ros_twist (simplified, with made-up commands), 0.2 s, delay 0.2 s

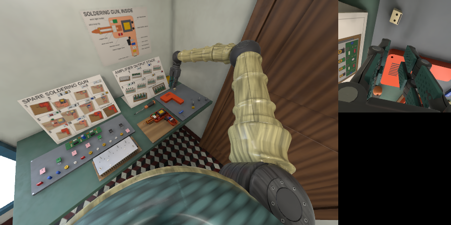R 879 -448 889, -8 22 -97, -96 -29 1, 26. Base. Head -27 47. Camera 122 -37 1454, 61 -30 -73, -45 -89 0

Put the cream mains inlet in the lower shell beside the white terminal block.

twist: {linear: {x: 0.007, y: -0.001, z: -0.040}, angular: {x: 0.00, y: 0.00, z: 0.00}}
gripper: {position: 0.026}
cmd_vel: {linear: {x: 0.000, y: 0.000}, angular: {z: 0.00}}
head: {pan: 0.00, tilt: 0.00}
